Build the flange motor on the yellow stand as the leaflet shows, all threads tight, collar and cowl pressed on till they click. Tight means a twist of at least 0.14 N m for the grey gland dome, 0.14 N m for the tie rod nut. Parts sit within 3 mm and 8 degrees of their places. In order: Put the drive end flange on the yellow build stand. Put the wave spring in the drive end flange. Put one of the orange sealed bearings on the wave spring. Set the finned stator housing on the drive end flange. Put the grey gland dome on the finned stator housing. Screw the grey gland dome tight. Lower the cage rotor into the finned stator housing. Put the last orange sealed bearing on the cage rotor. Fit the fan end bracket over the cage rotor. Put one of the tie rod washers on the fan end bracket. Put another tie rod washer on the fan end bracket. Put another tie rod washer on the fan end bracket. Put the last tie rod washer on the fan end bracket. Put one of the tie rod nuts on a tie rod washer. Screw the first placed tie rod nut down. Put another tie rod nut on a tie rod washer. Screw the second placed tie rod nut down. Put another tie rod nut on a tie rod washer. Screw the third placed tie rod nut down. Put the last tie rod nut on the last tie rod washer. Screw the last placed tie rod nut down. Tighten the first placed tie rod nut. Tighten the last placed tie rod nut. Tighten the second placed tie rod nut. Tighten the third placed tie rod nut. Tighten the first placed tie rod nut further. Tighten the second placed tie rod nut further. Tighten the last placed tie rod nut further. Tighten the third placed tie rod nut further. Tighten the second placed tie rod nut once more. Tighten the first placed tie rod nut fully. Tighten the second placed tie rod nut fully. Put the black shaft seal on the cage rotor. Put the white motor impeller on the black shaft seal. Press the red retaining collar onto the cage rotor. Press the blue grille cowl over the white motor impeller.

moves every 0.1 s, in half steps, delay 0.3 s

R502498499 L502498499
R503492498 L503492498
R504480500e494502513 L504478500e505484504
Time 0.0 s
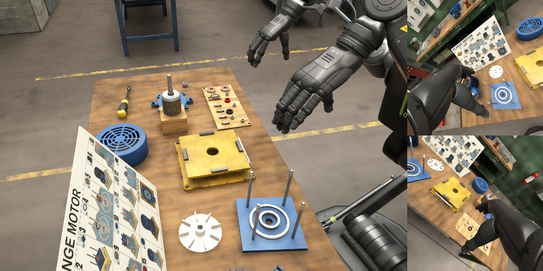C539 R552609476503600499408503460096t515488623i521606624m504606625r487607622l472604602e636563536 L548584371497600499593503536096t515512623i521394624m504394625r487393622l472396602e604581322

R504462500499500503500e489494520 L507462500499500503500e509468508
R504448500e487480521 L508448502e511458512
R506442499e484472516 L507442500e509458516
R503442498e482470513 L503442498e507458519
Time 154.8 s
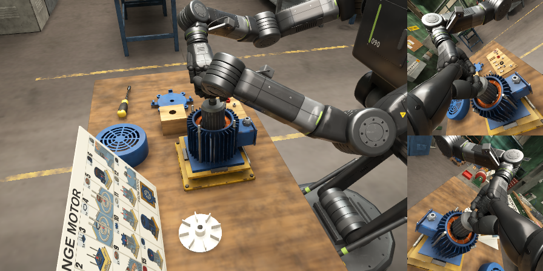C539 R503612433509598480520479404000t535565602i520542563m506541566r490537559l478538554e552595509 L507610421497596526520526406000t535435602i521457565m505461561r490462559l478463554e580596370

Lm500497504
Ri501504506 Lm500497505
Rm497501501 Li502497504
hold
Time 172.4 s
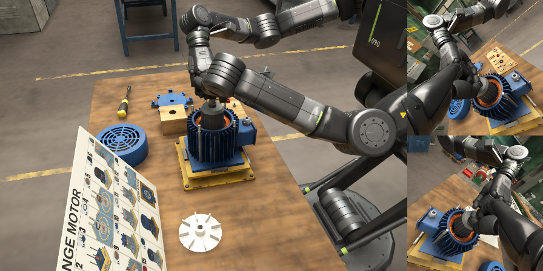C539 R504617434507598481520480404000t534565602i521542564m506541564r490537559l478537554e553598511 L507612421495597525518525405000t535435602i521456566m506460562r490462559l478463554e580597370

Ri502505505m497502503 Lm499498505
Li501497504
hold
Li502498503m499497505
hold
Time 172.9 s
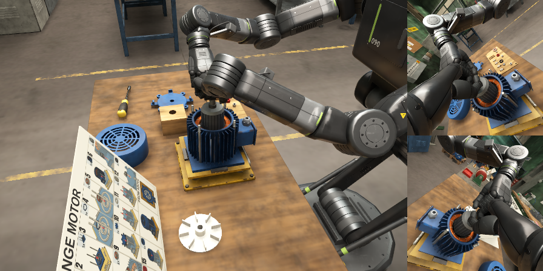C539 R504617434507598481520480404000t534565602i521543563m505540564r490537559l478537554e554598511 L507613421495597525518525405000t535435602i520456566m505461562r490462559l478463554e580598370

Ri501503506 Lm499496506
R520482470 L500490528i502499502
R521486472m499502505 L500492528
R521488472i500503506 L501494530
R519486473 L501494530i502499501m500496507
Rm500503505 Li502500501
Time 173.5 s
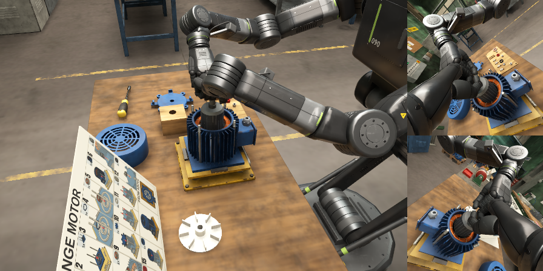C539 R504617434507598480520479404000t534565602i521542563m504540563r490537559l478537554e554599511 L507613421495597525518525405000t535435602i520456566m505461562r490462559l478463554e581598370

R520482470m500504505 Lm499495507
Li502500500
Rm500504506 Li502500500m499495508
Li502500499
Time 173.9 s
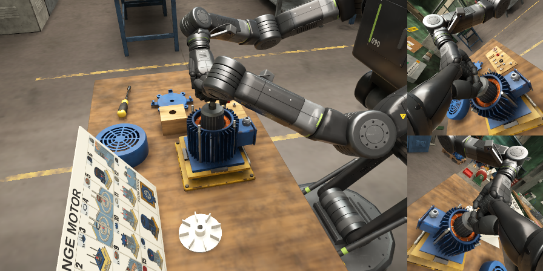C539 R504618434507598481520479404000t534565602i521542564m504539563r490537559l478537554e554599511 L507614421495597525518525405000t535435602i521456566m506461562r490462559l478463554e581598370

Li502500500m499495508
R516480472i501503504m501505507
R515484473i501502502 L504488530
R515488473 L505494532i501499502
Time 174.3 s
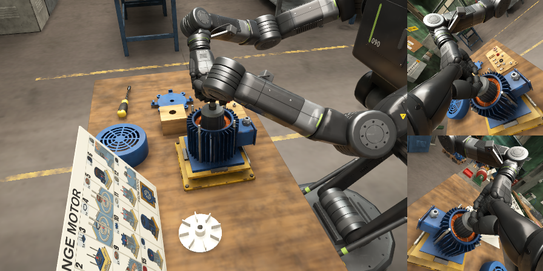C539 R505618434507598481520479404000t534565602i521543566m504539562r490537559l478537554e554599511 L506614421495597524519525405000t535435602i521458563m506460564r490462559l478463554e581598370

R515490473m501505508 L505496532
R515490473i501500501 L505496532i500499503m500497504
Ri501500500 Lt499499500m500497503
Rm499505509 L505488529i500498504m500498503
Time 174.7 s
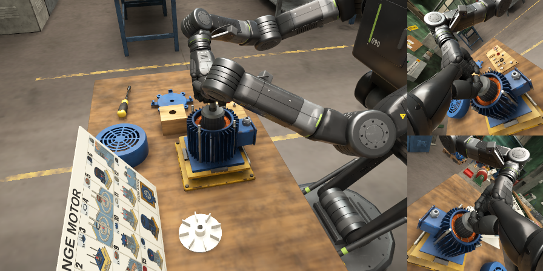C539 R505619434507598480521479404000t534565602i521544567m505540562r490537559l478537554e554600512 L506615421495597524519525405000t535436602i522460561m505458567r490462559l478463554e581599370

Lm500498502
Rm499506509 L505484529i500497505m500499502
Lm499499501
Ri500500501 Li500497506
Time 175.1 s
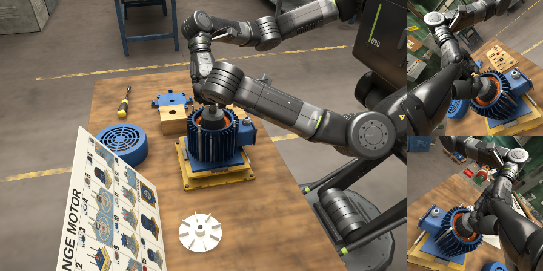C539 R505620434507598480521479404000t534565602i521543566m506540563r490537559l478537554e555601512 L506617421495597525519525405000t535436603i522460560m505458567r490462559l478463554e581599370

R515482470 L504486528i500496506m499500501
R514488471i501500500 L504492528m499500500
R515496470 L503498529i500496507
R516500472i501500500 L503504529i500496507m499500500
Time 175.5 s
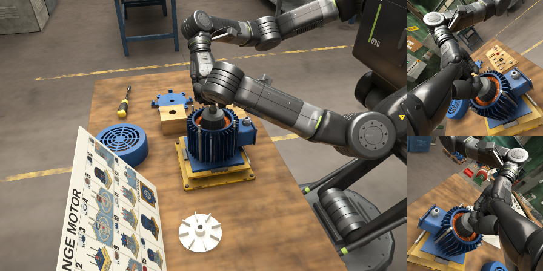C539 R505620434507598480521479404000t534565602i521543565m506540563r490537559l478537554e555600512 L506617421495597525519525405000t535436603i521460560m506458567r490462559l478463554e581600370

R516500472m499506508 L503504529i501495508
R516500472 L503502529
R516500472 L503500529i501495508m499500500
R518502471 L503500529i501495509
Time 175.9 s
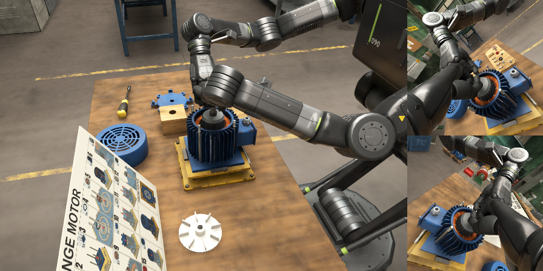C539 R505623434507598481520480404000t534565602i521542563m506540564r490537559l478537554e555602511 L506620422495597525519525405000t534436603i520459561m505459565r490462559l478463554e582601371

R518500471t500501499i501502502 L503500529i501494509
R519494473 Li502494509m500499502
Rm499503505 L500488528
Li502494508
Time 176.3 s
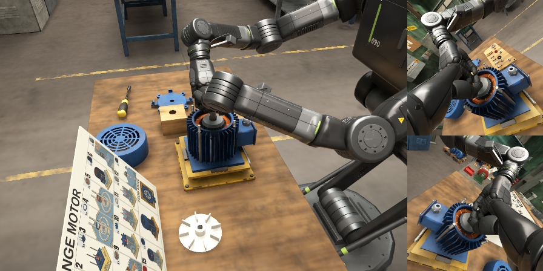C539 R504626434507598481520480404000t534564603i521541562m506542566r490537559l478537554e556603511 L507623422495597524518525405000t534436602i520459562m505460563r490462559l478463554e582602371

R519482473m498502504
Rm498502503
Ri500502504
R519482473m499502502
R519488473 L500490528m500498503
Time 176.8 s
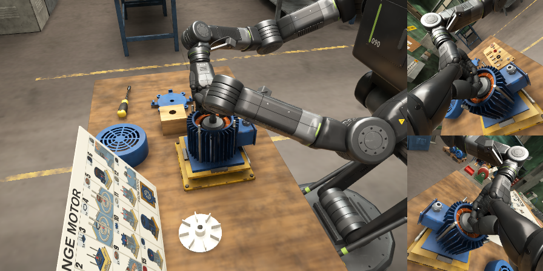C539 R504628434507598481520480404000t535564602i521541561m506542567r490537559l478537554e556603511 L507625421495597524518524405000t534435602i521458563m505460563r490462559l478463554e582603371

R519494473i501503505m499501501 L500496528
R519498473 L500500528
R517496474 L498500529
R517496474i501503506 L499500531
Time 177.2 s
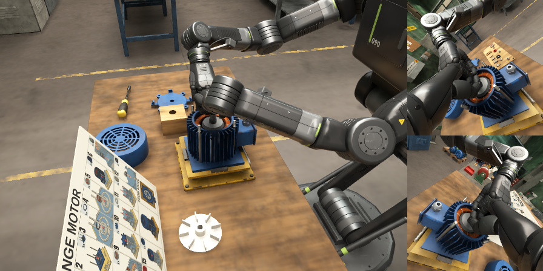C539 R504629434507598481520480404000t534564602i520541561m505542567r490537559l478537554e556604511 L507626421495597524518524405000t534435602i521458564m505460564r490462559l478463554e583603371

R517498474 L501500530
Ri501504507 L501502530
Rm499501501 L498502529
Lm500499503
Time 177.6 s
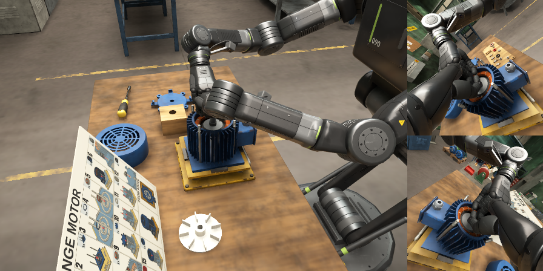C539 R504630434506598480520479404000t534564602i520541561m505542566r490537559l478537554e556604511 L507627421495597525518525405000t534435602i521458564m505460564r490462559l478463554e583604371

R517498474i501505507 Li501495506
hold
Ri501505508m499500500
Li501496506
hold
L500500528
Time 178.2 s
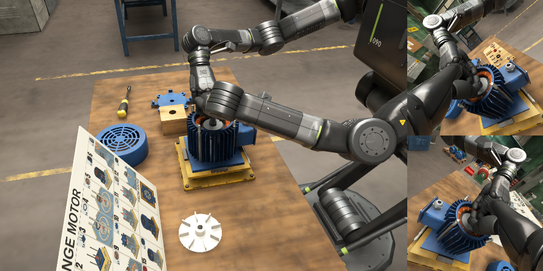C539 R504631433507598479521478405000t534564602i520541561m505542566r490537559l478537554e556604510 L507627421494597525518526405000t534435602i521457564m506460564r490462559l478463554e583604371

R516496484i501506509m499499499 L501498518
R513492495 L502496508
R511488503i501506509 L503492498m499498502
R506480510i501505506m499500500 L505484493i500497505
R502462515i501504504m499500500 L508464486i500497504
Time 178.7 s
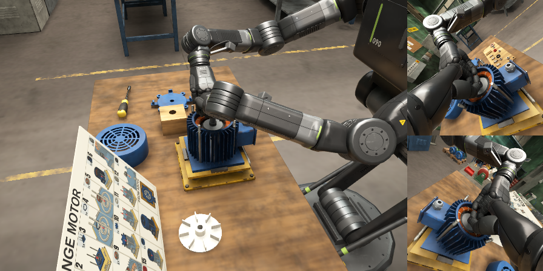C539 R504631434507598479521478405000t535565602i521541562m505541566r490537559l478537554e556604511 L507627421494597526518526405000t534435602i521457564m506460564r490462559l478463554e583604371

R500446523i500500499 L508446477i500499502
R495438540i499496495m501500500 L510434462i499502498m500501498e496466470
R493438552i499495494 L512432449i499503495
R494446550e492472530 L512444449i499503495
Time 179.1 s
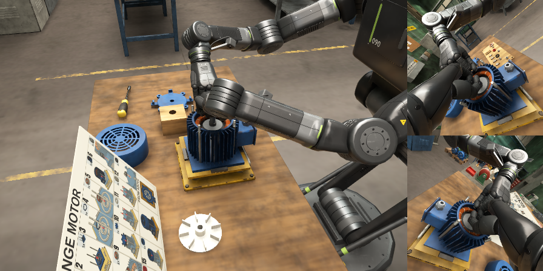C539 R505627436506598481523480405000t534565602i522548571m504540564r490537559l478537554e556603512 L507624419495597524518524405000t534435602i521454570m505458566r490462559l478463554e583603370

R497456539i500498497e495476524 L511456459m501501499
R501476522e498486513 L509476479i500501499
Li500501499
L503498501
